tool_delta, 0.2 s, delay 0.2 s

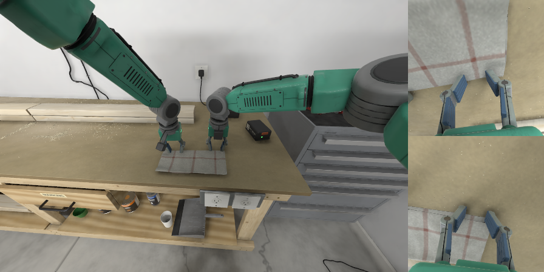R 53 388 438, 0 100 9, 100 1 -6, 38. L -120 386 425, 0 98 18, -100 0 -1, 38. Base. Camera 1281, 0 60 80, 100 0 0

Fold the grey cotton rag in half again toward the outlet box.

R501499492500500500499 L500501492499500500499 B500500500
